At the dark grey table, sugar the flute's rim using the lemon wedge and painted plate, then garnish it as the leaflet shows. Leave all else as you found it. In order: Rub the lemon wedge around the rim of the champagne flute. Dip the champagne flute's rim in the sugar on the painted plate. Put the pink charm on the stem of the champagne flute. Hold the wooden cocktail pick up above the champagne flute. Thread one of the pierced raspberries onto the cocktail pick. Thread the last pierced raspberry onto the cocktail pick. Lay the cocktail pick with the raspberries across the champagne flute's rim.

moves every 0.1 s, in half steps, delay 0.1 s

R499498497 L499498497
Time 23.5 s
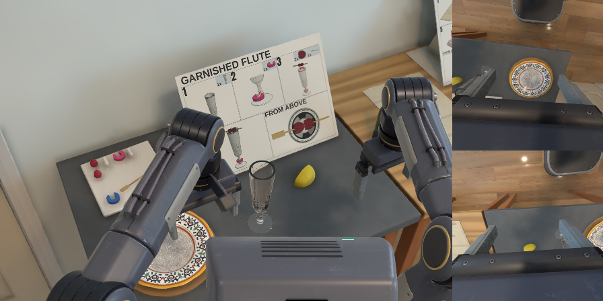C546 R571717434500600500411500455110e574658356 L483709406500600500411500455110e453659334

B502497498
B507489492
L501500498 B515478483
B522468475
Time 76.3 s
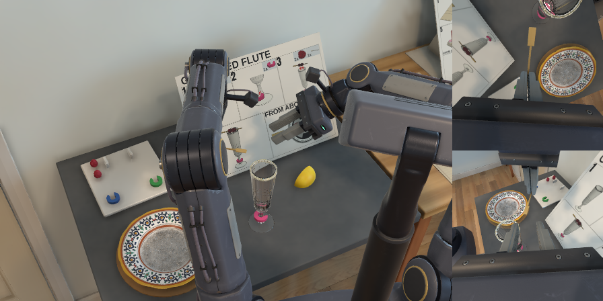C546 R518721476418557493492500600031e616664424 L486730476500600501484501401002e482659399

L546476487498464499500
L538484494500478500500
L530492497500488500500
L519498498
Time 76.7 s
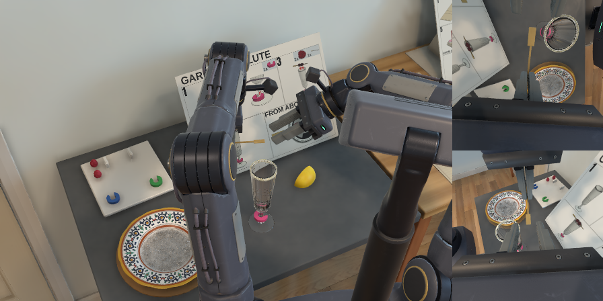C546 R518721476418557493492500600031e616664424 L495726474500600500508500400002e486658397

L508500497
hold
hold
R496502498 L501498498
R490508497
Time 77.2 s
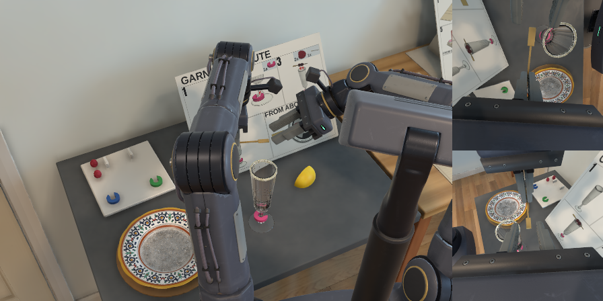C546 R518721476418557493492500600031e616664424 L497726474500600500509500400002e487658397

R483514498
R479516498
R477518498
R479516497
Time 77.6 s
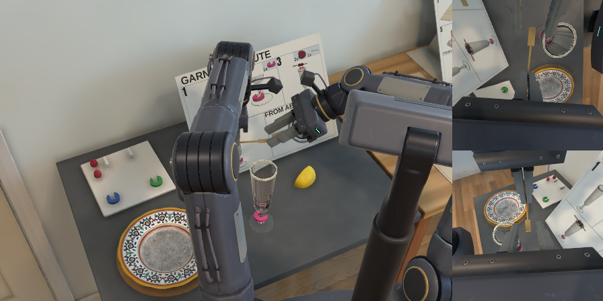C546 R515724476418557493492500600031e615665427 L497726474500600500509500400002e487658397

R486510497
hold
hold
R499498497500500500469
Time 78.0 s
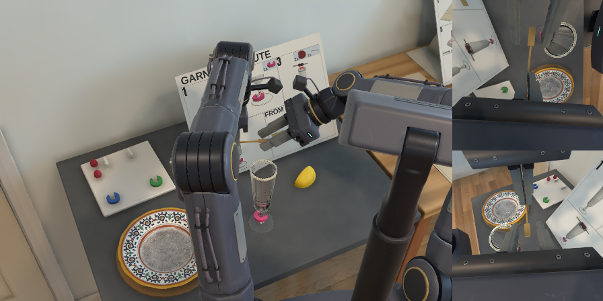C546 R512726476418557493492500600031e613666429 L497726474500600500509500400002e487658397

hold
hold
hold
hold
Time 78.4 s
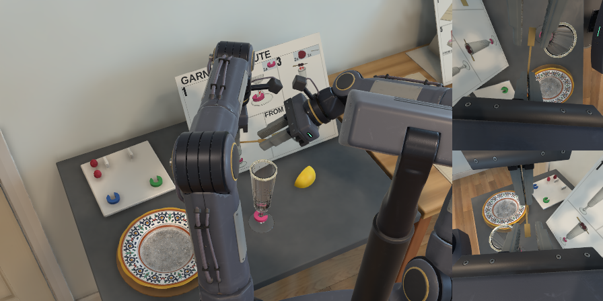C546 R512726476418557493492501600019e613666429 L497726474500600500509500400002e487658397

hold
hold
hold
L499500497500500500524
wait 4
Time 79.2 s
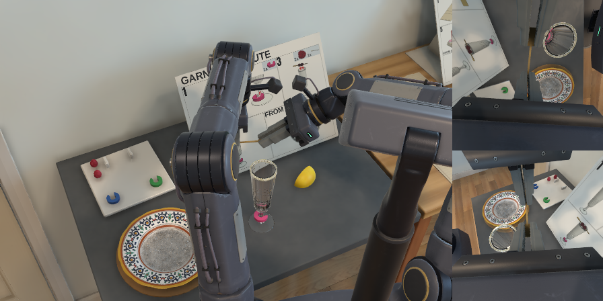C546 R512726476418557493491501600009e613666429 L497726474500600500508500400003e486658397

L501498498
hold
hold
L501494498
L499486497
